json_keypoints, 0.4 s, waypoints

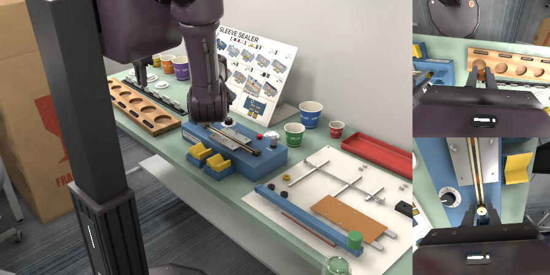R 339 69 80, 0 0 -100, -100 9 0, 29. L 248 295 190, 0 0 -100, 5 100 0, 17. Base. Camera -479 -870 779, 56 65 -52, 73 -68 -6
{"right": {"points": [338.7, 69.4, 200.4, 363.1, 66.9, 80.5, 314.6, 71.2, 80.4]}, "left": {"points": [248.4, 295.6, 310.4, 248.9, 313.4, 190.3, 247.0, 276.8, 190.5]}, "base": [0.0, 0.0, 0.000]}

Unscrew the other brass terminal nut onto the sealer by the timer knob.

{"right": {"points": [336.0, 70.6, 201.0, 353.9, 54.1, 81.0, 317.9, 86.7, 81.0]}, "left": {"points": [248.7, 295.5, 310.4, 248.8, 305.0, 190.3, 247.8, 285.0, 190.4]}}
